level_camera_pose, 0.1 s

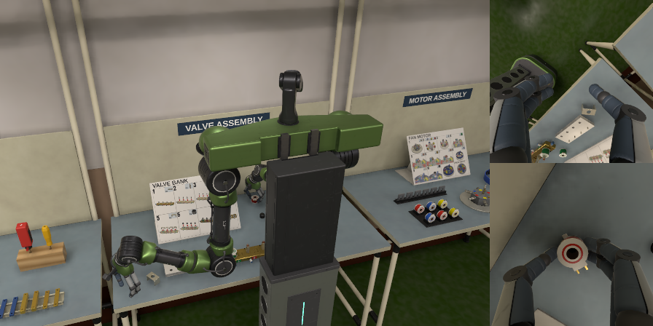R 51 1268 1911, 10 98 18, 87 0 -49, 36, tips 0 -26 145, 12 26 147, -12 27 147. L -445 1128 1098, 0 100 0, -79 0 61, 54, tips 0 36 145, 12 -36 146, -12 -35 147. Base. Camera 2111, 0 48 88, 100 0 0
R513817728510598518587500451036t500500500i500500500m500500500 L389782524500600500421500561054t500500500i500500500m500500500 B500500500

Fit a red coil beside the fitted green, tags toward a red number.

R513817728510598518587500451021t500512496i500490498m500489498
